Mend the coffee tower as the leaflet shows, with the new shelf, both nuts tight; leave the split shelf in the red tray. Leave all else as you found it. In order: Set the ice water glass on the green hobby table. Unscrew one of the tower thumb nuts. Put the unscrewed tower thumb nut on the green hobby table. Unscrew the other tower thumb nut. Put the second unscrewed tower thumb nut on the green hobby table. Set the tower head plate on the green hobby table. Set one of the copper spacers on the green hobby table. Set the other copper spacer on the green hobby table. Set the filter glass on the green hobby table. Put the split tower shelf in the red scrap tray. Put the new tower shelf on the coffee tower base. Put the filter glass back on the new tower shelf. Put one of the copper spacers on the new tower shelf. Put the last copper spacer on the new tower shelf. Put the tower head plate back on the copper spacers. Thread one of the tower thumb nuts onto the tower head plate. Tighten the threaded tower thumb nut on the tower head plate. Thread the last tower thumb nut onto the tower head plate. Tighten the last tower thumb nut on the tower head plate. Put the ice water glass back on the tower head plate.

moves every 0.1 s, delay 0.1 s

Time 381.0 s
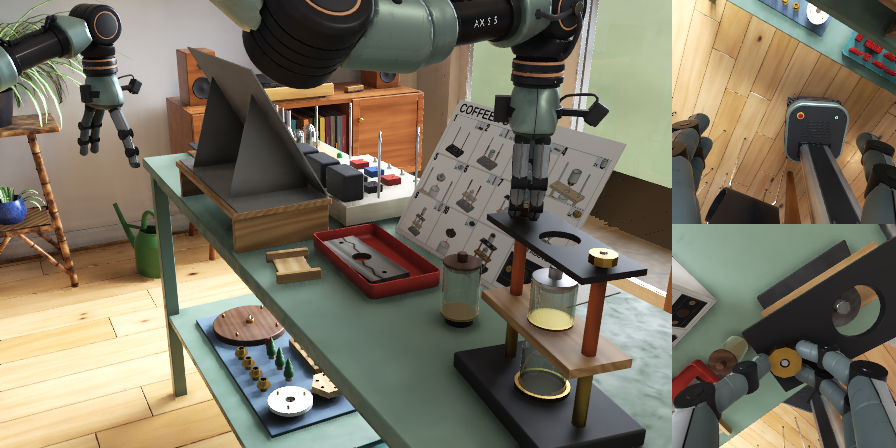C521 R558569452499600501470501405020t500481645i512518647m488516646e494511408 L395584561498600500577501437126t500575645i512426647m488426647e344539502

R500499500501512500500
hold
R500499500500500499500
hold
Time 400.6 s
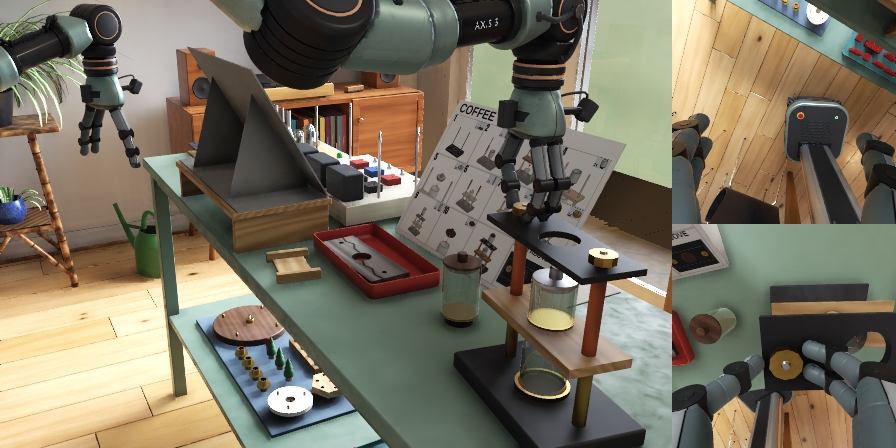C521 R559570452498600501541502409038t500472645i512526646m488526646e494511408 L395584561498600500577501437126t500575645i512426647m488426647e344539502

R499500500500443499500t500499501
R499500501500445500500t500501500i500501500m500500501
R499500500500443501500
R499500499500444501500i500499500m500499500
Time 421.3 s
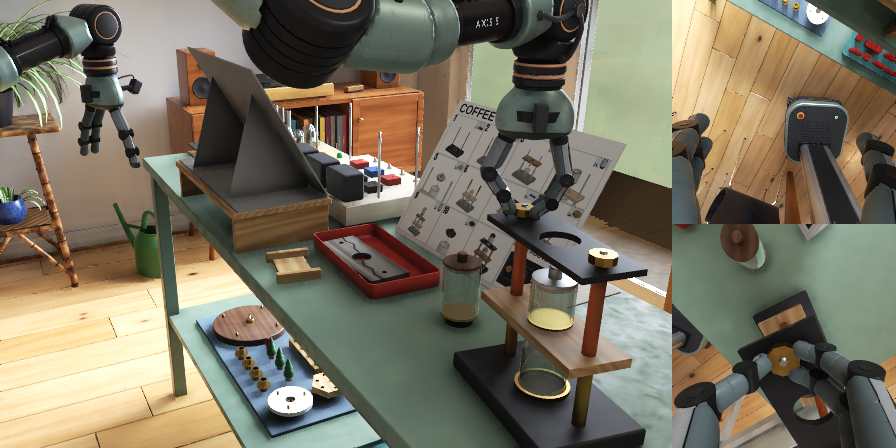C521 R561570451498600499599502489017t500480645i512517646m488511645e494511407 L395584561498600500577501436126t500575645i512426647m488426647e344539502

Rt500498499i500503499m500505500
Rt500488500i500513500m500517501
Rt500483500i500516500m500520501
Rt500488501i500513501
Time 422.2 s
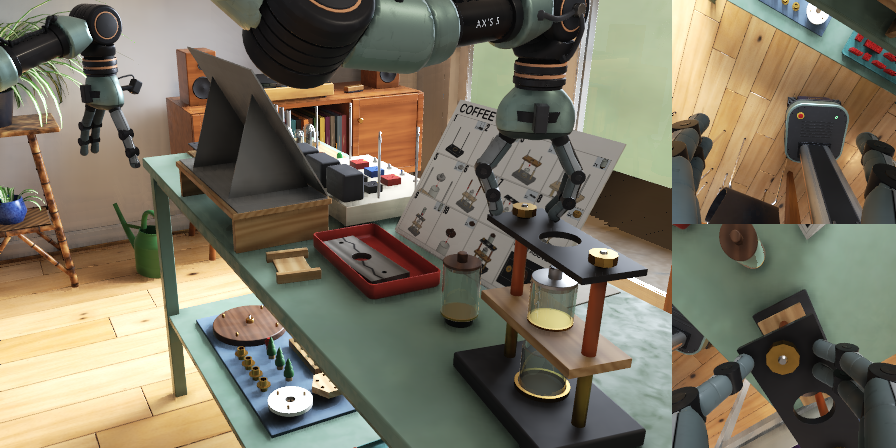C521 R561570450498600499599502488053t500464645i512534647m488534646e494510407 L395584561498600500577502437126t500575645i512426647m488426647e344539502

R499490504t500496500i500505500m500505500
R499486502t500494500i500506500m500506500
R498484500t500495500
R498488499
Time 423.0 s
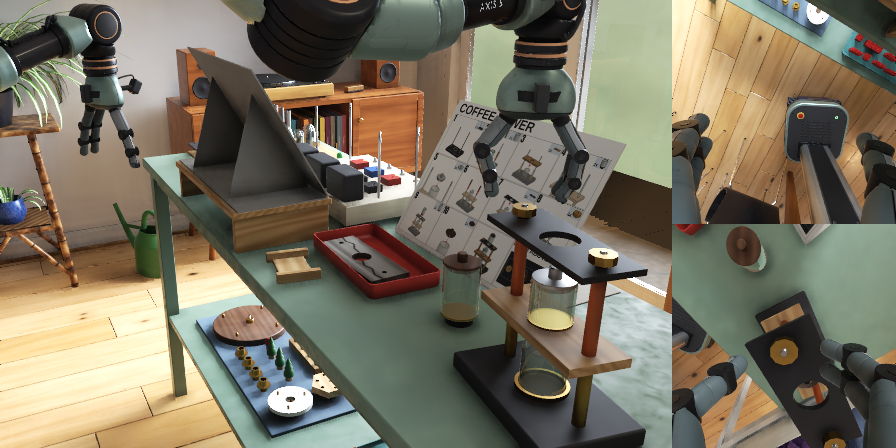C521 R560564451498600499599502488066t500458645i512540647m488541646e495509406 L395584561498600500577502437126t500575645i512426647m488426647e344539502

R495496513t500496500m500504500
R492497521500497499500t500493500i500507500m500507500
R489500528500494499500t500497500i500504500m500504500
R488506535500489500500t500494500i500506500m500506500
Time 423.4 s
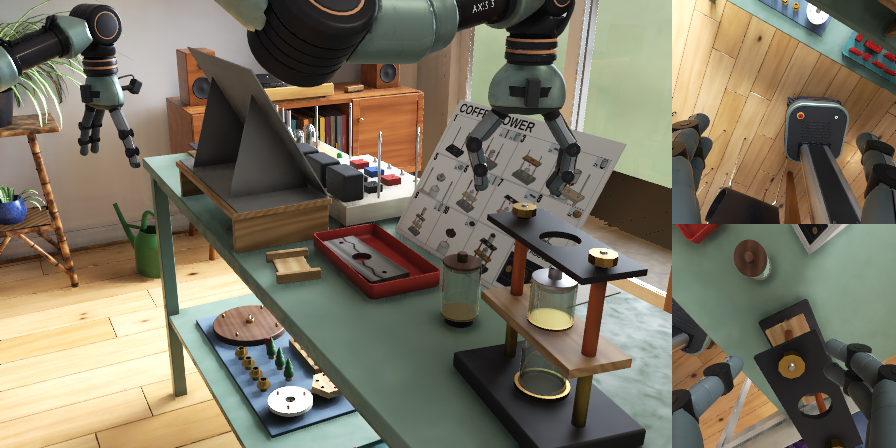C521 R558564458499600499600501491076t500453645i512545647m488546646e494511410 L395584561498600500577502437126t500575645i512426647m488426647e344539502

R488511538500485500500t500496500m500504500
R487514539500483500500t500495500i500505500m500505500
R487515538500484500500
R489523530500490500500
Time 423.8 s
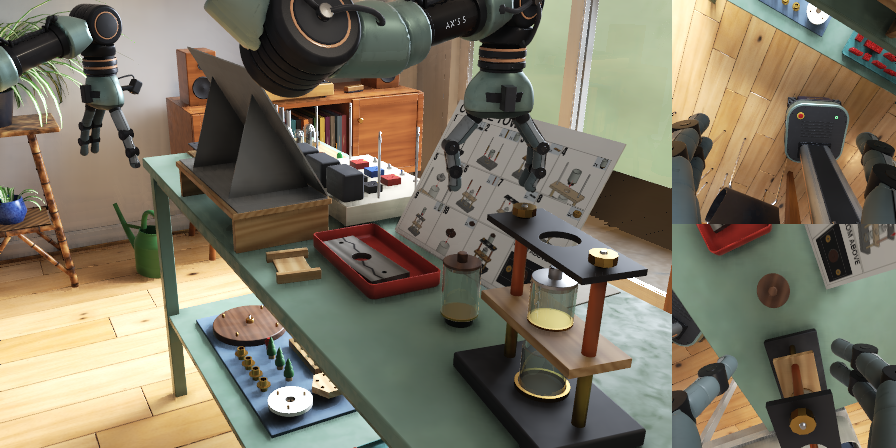C521 R554569474498600499599502512086t500448646i512551647m488551647e491516423 L395584561498600500577502436126t500575645i512426647m488426647e344539502

R492531521
R493535516
R494536515
R495534511
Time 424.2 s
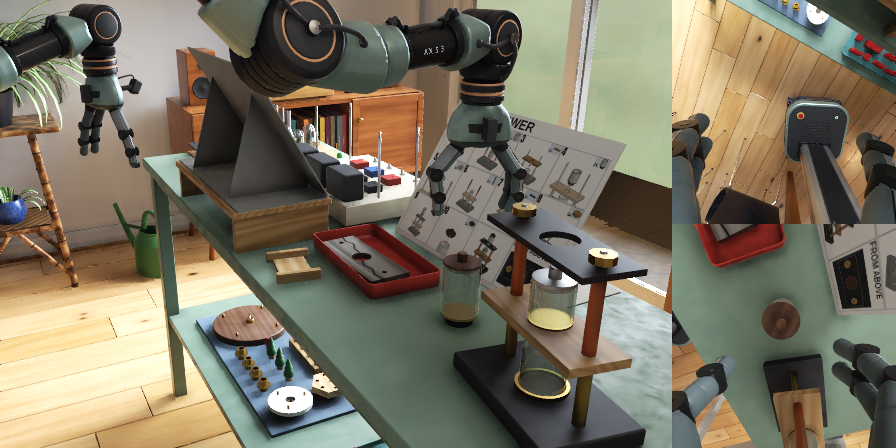C521 R551582483498600498598502518088t500447645i512552647m488552647e487519435 L395584561498600500577501436126t500575645i512426647m488426647e344539502

R496529506
R496527502
R498526501
R498523500
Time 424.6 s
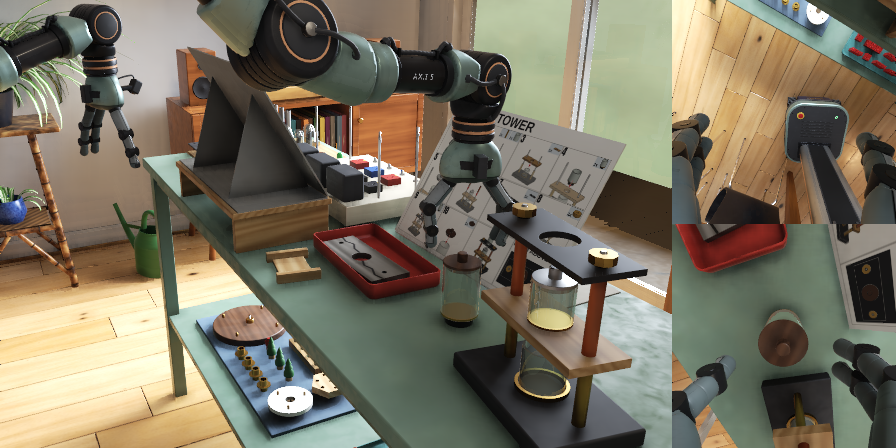C521 R549596486498600498598502518088t500447645i512552647m488552647e485519441 L395584561498600500577501437126t500575645i512426647m488426647e344539502

R499518500
R499517500
R499516500
R499513499
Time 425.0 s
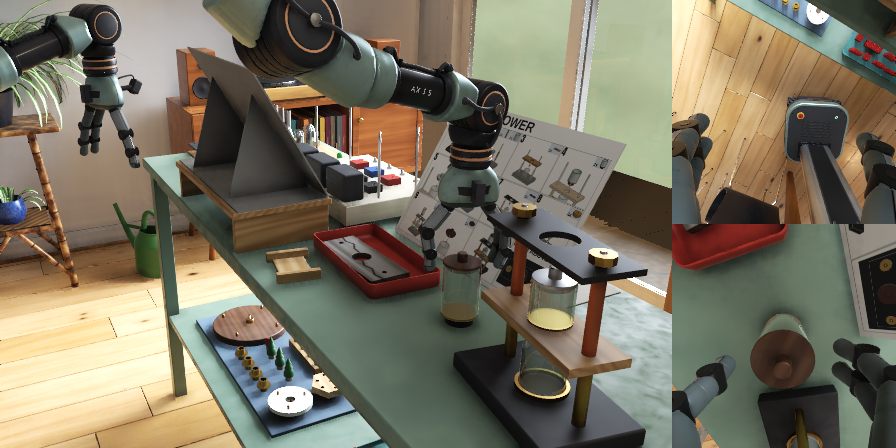C521 R549605486498600499598502518088t500447645i512552647m488552647e486517446 L395584561498600500577501437126t500575645i512426647m488426647e344539502

R499509499
R498505499
R498502499
R498501499
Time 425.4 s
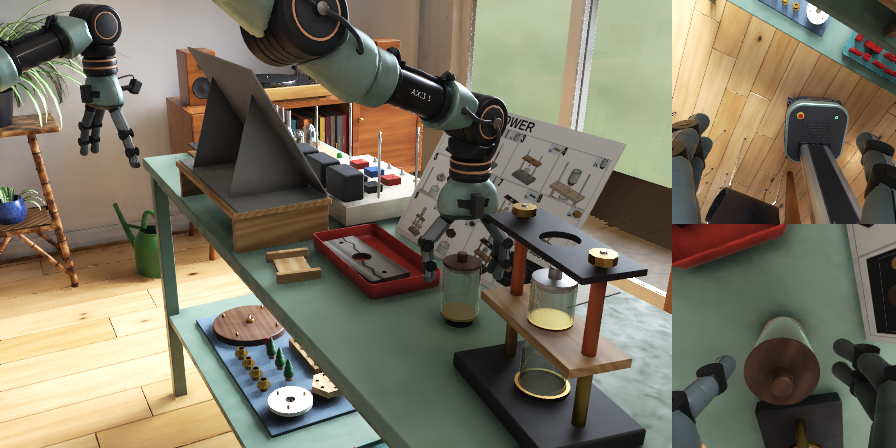C521 R549609486498600499598502518088t500447645i512552647m488552647e488514450 L395584561498600500577501437126t500575645i512426647m488426647e344539502

hold
hold
hold
R498498499t500507500i500495500m500495500
hold
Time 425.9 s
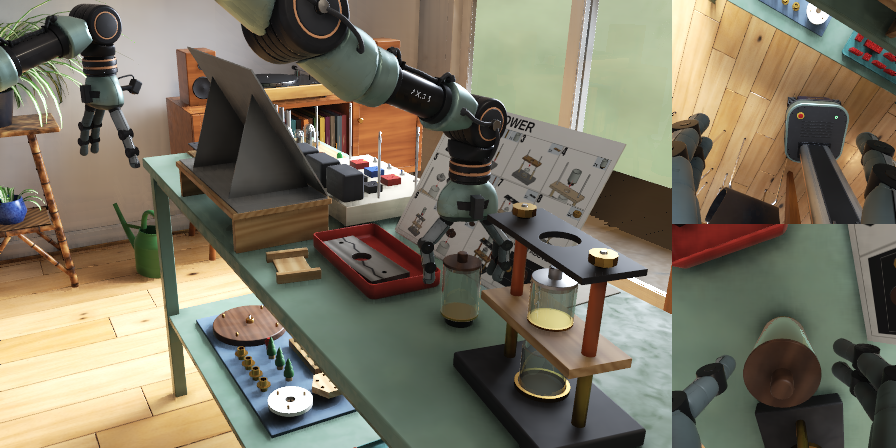C521 R549609486498600499598502518088t500447645i512552647m488552647e488513450 L395584561498600500577501437126t500575645i512426647m488426647e344539502

Rt500506500m500495500
Rt500502500i500496500m500496500
R498498499m500497500
hold
Ri500498500m500497500
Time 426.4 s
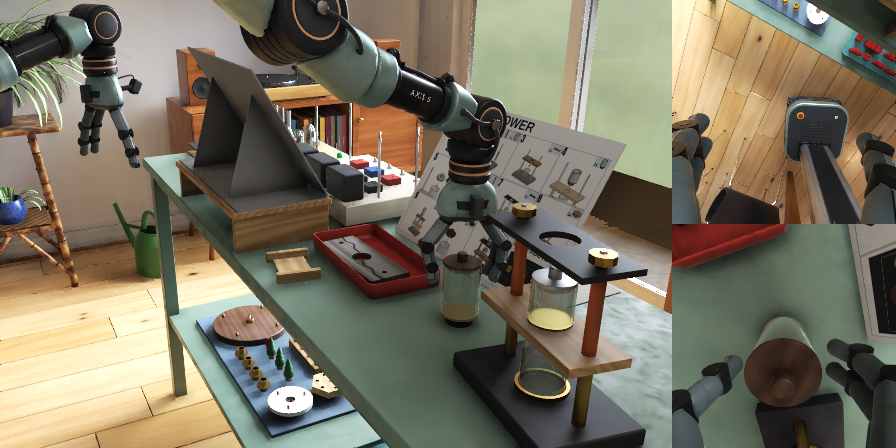C521 R549609486498600499598502518075t500454646i512546647m488546646e488514450 L395584561498600500577501437126t500575645i512426647m488426647e344539502

Rt500507500i500493500m500492500
Rt500503500i500495500m500495500
Rt500504500i500495500m500495500
Rt500505500i500495500m500495500
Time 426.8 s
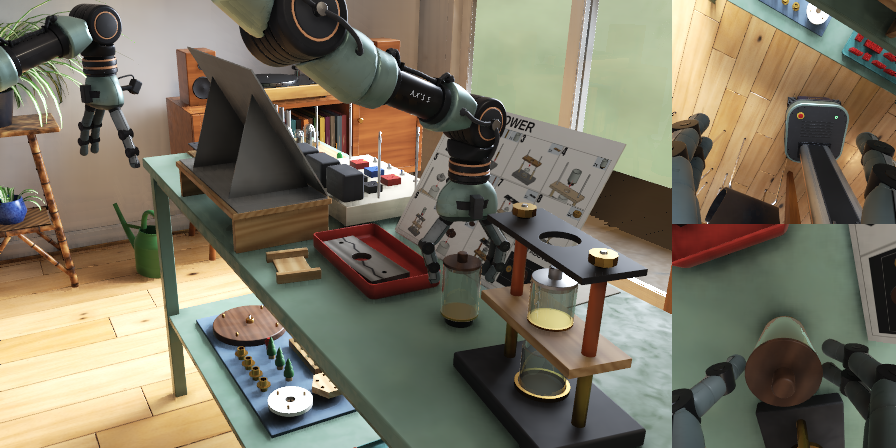C521 R549609486498600499598502518066t500458646i512541647m488540646e488514450 L395584561498600500577501437126t500575645i512426647m488426647e344539502

Ri500495500m500495500
Rt500505500i500495500m500495500
Rt500505500i500495500m500495500
Rt500505500i500495500m500495500
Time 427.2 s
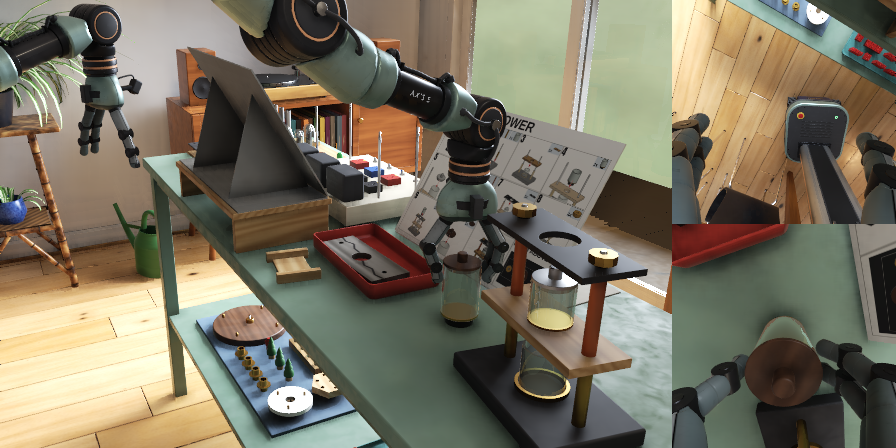C521 R549609486498600499598502518056t500462646i512536647m488535647e488514450 L395584561498600500577501437126t500575645i512426647m488426647e344539502

Rt500500499i500495500m500499500
Rt500504499i500497499m500497499
Rt500512497i500492498m500491498
Rt500520496i500487497m500486497
Rt500521495i500486497m500485497
Rt500521495i500485497m500484497
Ri500484497
hold
R499496500
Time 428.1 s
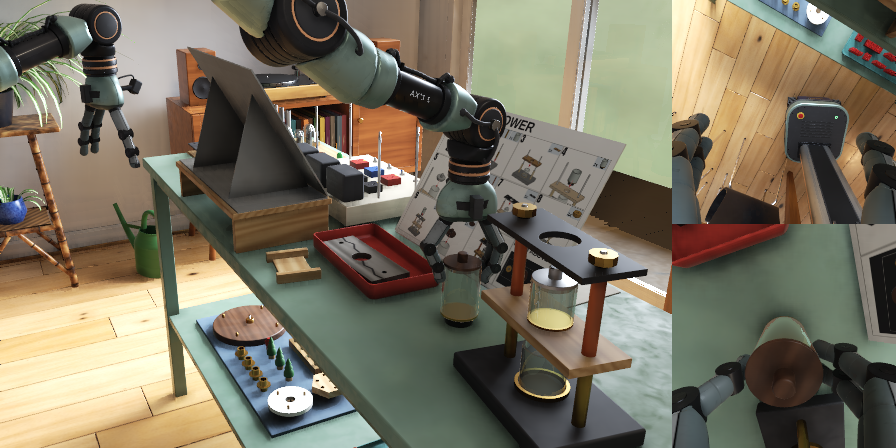C521 R549609486498600499598502518050t500466645i512532646m488532646e488514450 L395584561498600500577501437126t500575645i512426647m488426647e344539502

R499494500
R499490500
R499485499
R499476498
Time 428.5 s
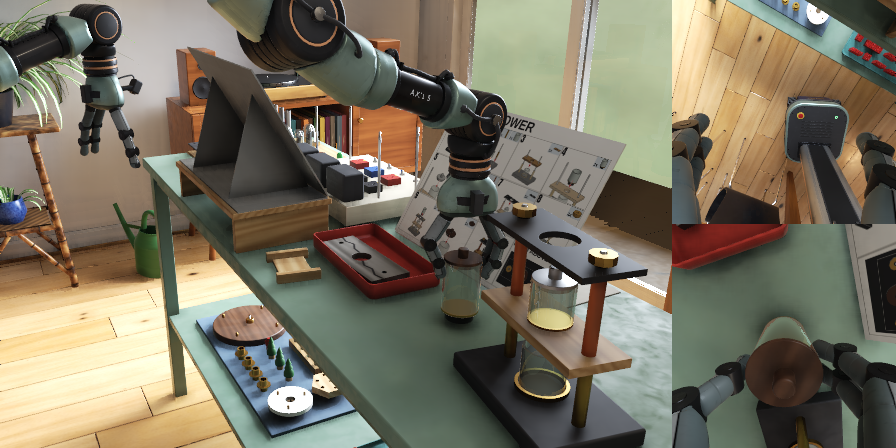C521 R549607487498600499598502518050t500466645i512532647m488532646e487515448 L395584561498600500577501437126t500575645i512426647m488426647e344539502

R498467497
R498461497
R498458498500499500500
R499457498
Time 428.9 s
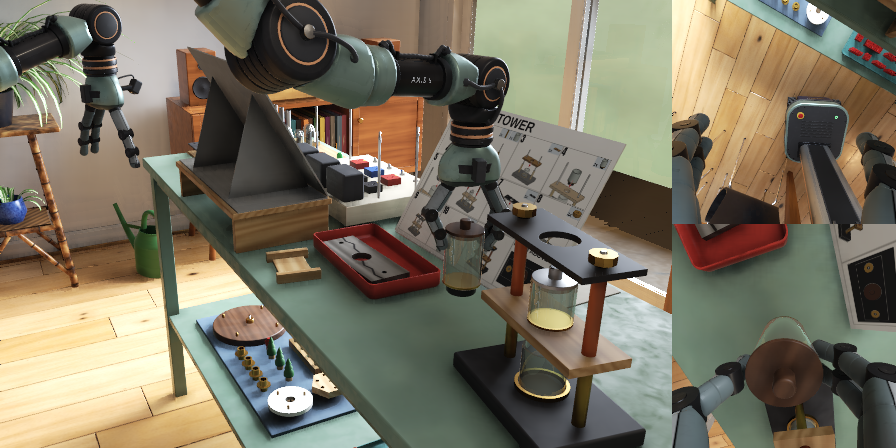C521 R549593486499600499598501518049t500466645i512532647m488532646e485520441 L395584561498600500577501437126t500575645i512426647m488426647e344539502

R499459498
R501459495500498500500
R503460491500495500500
R504460488500493500500
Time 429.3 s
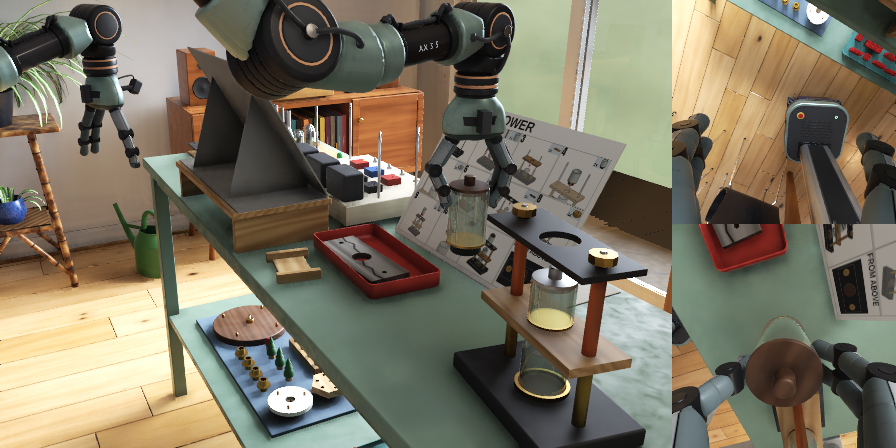C521 R550576484499600499598501521049t500466645i512532647m488532646e486520435 L395584561498600500577501437126t500575645i512426647m488426647e344539502

R503461489500492501500
R502462489500492501500
R503462489500493500500
R505466484500492500500
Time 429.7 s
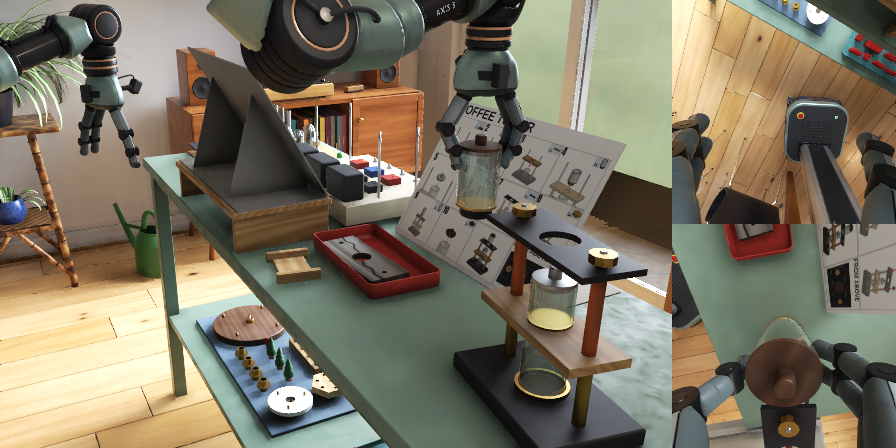C521 R552560480499600499595502532049t500466645i512532647m488532646e490517429 L395584561498600500577501437126t500575645i512426647m488426647e344539502

R507473478500491500500
R508479472500491500500
R508481470500491500500
R508483470500491500500
